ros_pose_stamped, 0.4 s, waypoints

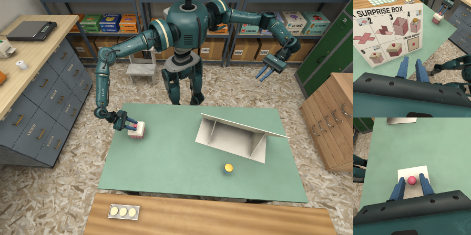R 321 -584 958, 38 60 -70, 84 -54 0, 38. L 563 117 1168, 1 -77 -64, -100 -1 -1, 20. Base. Camera 882 -616 1805, -47 28 -84, 54 84 -3
right_pose: {position: {x: 0.3206, y: -0.5838, z: 0.9577}, orientation: {x: -0.810, y: -0.441, z: -0.339, w: 0.187}}
right_gripper: {position: 0.0380}
left_pose: {position: {x: 0.5630, y: 0.1169, z: 1.1675}, orientation: {x: 0.642, y: -0.640, z: 0.302, w: 0.297}}
left_gripper: {position: 0.0203}
base: {forward: 0.0000, left: 0.0000, turn_left: 0.000}

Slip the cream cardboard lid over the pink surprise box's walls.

right_pose: {position: {x: 0.3195, y: -0.5855, z: 0.9597}, orientation: {x: -0.810, y: -0.441, z: -0.339, w: 0.186}}
right_gripper: {position: 0.0461}
left_pose: {position: {x: 0.5630, y: 0.1173, z: 1.1677}, orientation: {x: 0.641, y: -0.640, z: 0.302, w: 0.297}}
base: {forward: 0.0004, left: 0.0002, turn_left: 0.000}
